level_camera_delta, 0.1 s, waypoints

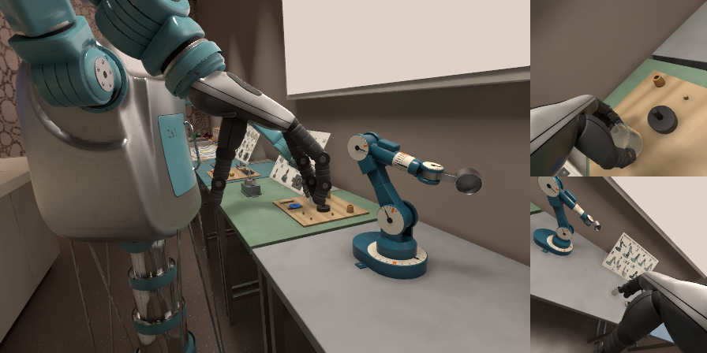R -7 101 341, 0 100 0, 100 0 -2, 96, tips 15 -12 123, 21 106 124, 4 106 125. L 167 358 1168, 0 100 0, -94 0 -33, 40, tips 15 -19 124, 21 -74 125, 4 -75 125. Base. Camera 1264, -2 23 97, 100 7 0

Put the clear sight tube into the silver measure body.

R500500500 L501475500500500500485t500492499i500506499m500503499 B500500500
